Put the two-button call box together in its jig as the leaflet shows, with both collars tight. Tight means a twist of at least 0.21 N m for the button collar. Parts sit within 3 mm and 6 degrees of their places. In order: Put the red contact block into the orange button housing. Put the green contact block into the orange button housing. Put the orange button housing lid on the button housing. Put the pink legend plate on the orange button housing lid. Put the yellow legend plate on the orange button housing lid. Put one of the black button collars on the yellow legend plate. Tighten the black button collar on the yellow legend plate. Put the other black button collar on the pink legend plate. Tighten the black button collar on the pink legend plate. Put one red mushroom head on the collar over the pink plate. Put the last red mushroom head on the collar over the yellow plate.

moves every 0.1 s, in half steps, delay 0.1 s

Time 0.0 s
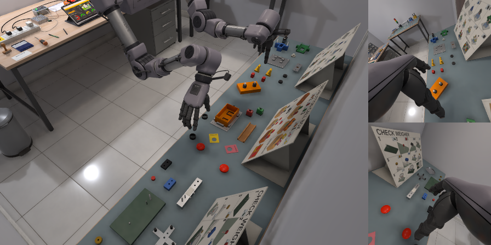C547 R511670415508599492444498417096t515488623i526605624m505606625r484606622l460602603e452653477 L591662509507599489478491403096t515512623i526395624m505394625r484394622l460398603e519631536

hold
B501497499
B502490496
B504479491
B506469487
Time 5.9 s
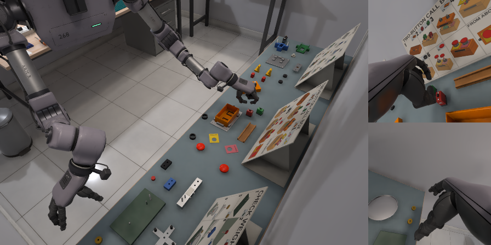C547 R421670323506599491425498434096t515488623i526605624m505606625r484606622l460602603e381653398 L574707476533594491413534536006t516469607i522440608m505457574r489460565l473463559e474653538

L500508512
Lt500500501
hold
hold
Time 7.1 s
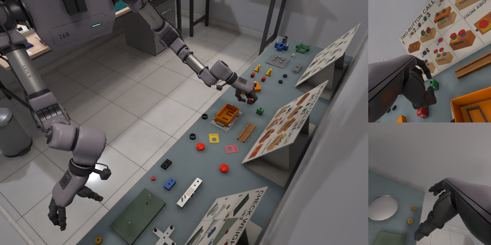C547 R421670323506599490425498434096t515488623i526605624m505606625r484606622l460602603e381653398 L574710480532594493414532540009t515471609i522437610m505457575r489460566l473463560e475651541

L533506574505492531500
L538524583507490535500
L537536577507490535500
L524534552504492527500
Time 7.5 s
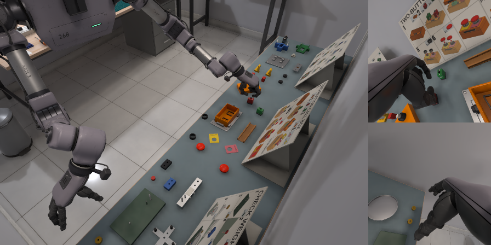C547 R422670324506599490425498434096t515488623i526605624m505606625r484606622l460602603e381653398 L579711494514599497408514536009t515471609i522437610m505457575r489460566l473463560e484644545

L514524528504496515500
L504514513503498507500
hold
L500500500500500500500
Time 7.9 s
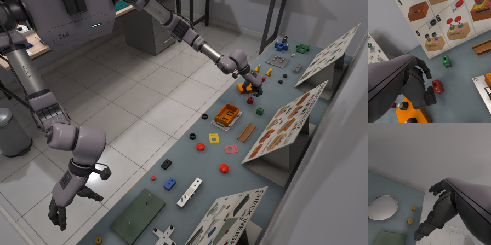C547 R421670323506599490425498434096t515488623i526605624m505606625r484606622l460602603e381653398 L582716501500600500405500533009t515471609i522437610m505457575r489460566l473463560e489642542

hold
hold
L505508497
L507518493t500498500i500502500
L503526492t500494500i499505500
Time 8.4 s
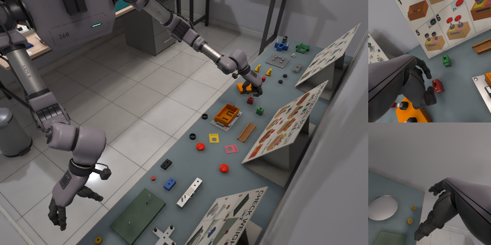C547 R421670324506599490425498434096t515488623i526605624m505606625r484606622l460602603e381653398 L583717501500600500405500533009t515471609i522437610m505457575r489460566l473463560e489643541

L501526496i499505500
L500518500i499506500
Lt500498500i499506500
Lt500498500i499506500
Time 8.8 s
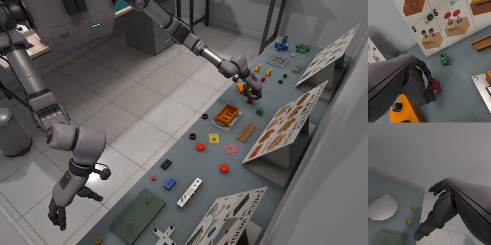C547 R421670323506599490425498434096t515488623i526605624m505606625r484606622l460602603e381653398 L583722500500600500405500533002t515466609i522441610m505457575r489460566l473463560e489645536

Lt500498500i499506500
Lt501499498i500503497m500500499r500500499l500500499
Lt501492495i499508493m500500497r500500497l500500498
Lt502486492i499512490l500500497
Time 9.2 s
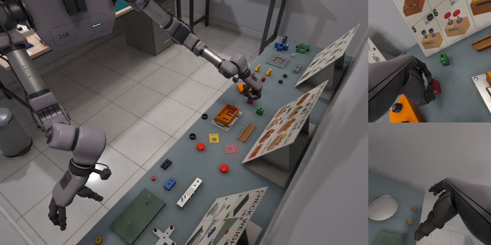C547 R422670323506599490425498434096t515488623i526605624m505606625r484606622l460602603e381653398 L583722500500600500405500533000t515465609i521447611m505457575r489460566l473463560e489645536

Lt502485492i499513491m500500497r500500497
L500498500t503484492i499515490m500500497r500500497l500500497
L498488500m500500497r500500497
L496474497m500500497r500500497l500500498
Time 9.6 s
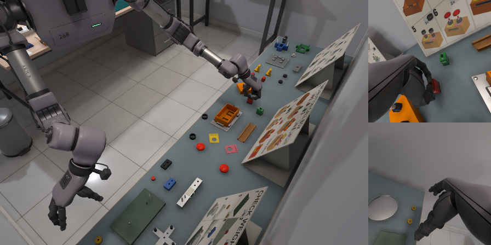C547 R421670323506599490425498434096t515488623i526605624m505606625r484606622l460602603e381653398 L583722500500600500405500533000t515464608i521447609m505457571r489460562l473463557e489645536

L484454485t503484491m500500497r500500497l500500498
L465440466500502500500
L440446446498506498500m500500497r500499498l500499498
L424460431498508498500
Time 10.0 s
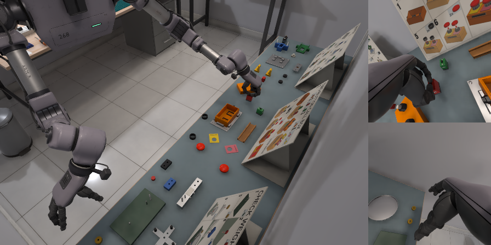C547 R422670323506599490425498434096t515488623i526605624m505606625r484606622l460602603e381653398 L581715498500600500405500533000t515464608i521447610m505457567r489460559l473463554e487642543

L415474422498508500500m500500497r500499498l500499498
L414484418498508500500
L414492418498510498500
L413500420498510498500m500499499r500498499l500499499
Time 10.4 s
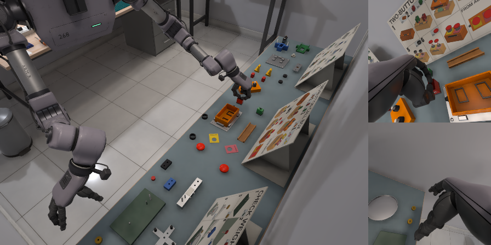C547 R422670323506599490425498434096t515488623i526605624m505606625r484606622l460602603e381653398 L563707482502600499408503538000t515464608i521447610m505457564r488459557l473461552e480646546

L426508432
L442516444498504500500
L467528466
L486538486
